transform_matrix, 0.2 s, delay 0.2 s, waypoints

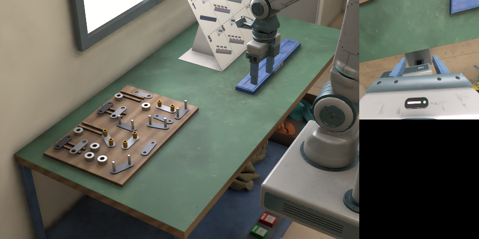R 318 -86 195, -1 -1 -100, -13 -99 1, 71. Base. Camera -254 1257 1058, 44 -69 -58, -85 -53 -2
matrix: 0.991 -0.134 -0.012 0.318 -0.134 -0.991 -0.006 -0.086 -0.011 0.008 -1.000 0.195; gripper: 0.071
base: 0.000 0.000 0.000

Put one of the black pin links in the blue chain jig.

matrix: 0.994 -0.112 -0.005 0.346 -0.112 -0.994 -0.003 -0.041 -0.005 0.004 -1.000 0.179
base: 0.000 0.000 0.001
